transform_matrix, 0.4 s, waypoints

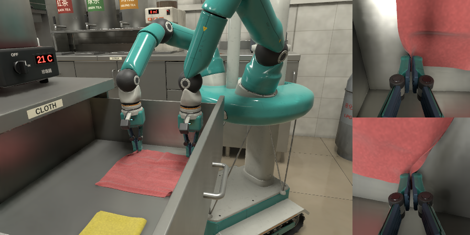R 545 77 629, -6 1 -100, 86 -51 -5, 3. L 411 213 629, 0 0 -100, 70 -71 0, 2. Camera 781 811 990, -45 -83 -32, -88 48 -3
right matrix: 0.508 0.860 -0.056 0.545 0.861 -0.508 0.008 0.077 -0.021 -0.052 -0.998 0.629; gripper: 0.003
left matrix: 0.712 0.702 -0.001 0.411 0.702 -0.712 -0.003 0.213 -0.003 0.001 -1.000 0.629; gripper: 0.002

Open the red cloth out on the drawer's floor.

right matrix: 0.511 0.858 -0.047 0.546 0.859 -0.511 0.012 0.077 -0.014 -0.047 -0.999 0.629; gripper: 0.030
left matrix: 0.714 0.700 -0.001 0.411 0.700 -0.714 -0.004 0.213 -0.004 0.002 -1.000 0.628; gripper: 0.030
